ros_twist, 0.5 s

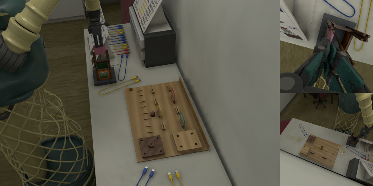R 499 191 1069, 0 0 -100, -10 -99 0, 2. Base. Camera 367 -1327 2068, 17 70 -70, 96 -29 -5

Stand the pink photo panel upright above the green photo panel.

twist: {linear: {x: -0.001, y: 0.002, z: -0.088}, angular: {x: 0.00, y: 0.00, z: 0.00}}
gripper: {position: 0.000}
cmd_vel: {linear: {x: 0.000, y: 0.000}, angular: {z: 0.000}}
